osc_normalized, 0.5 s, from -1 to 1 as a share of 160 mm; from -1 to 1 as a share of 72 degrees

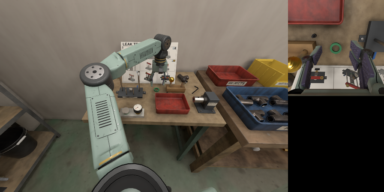R 735 -275 87, -1 0 -100, 32 95 0, 66. Base. Head -17 43. Camera 235 -25 482, 70 -22 -68, -30 -96 0

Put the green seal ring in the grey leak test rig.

[0.144, -0.059, -0.061, 0.000, 0.000, 0.000, -0.10, 0.000, 0.000, 0.000, 0.000, 0.000]
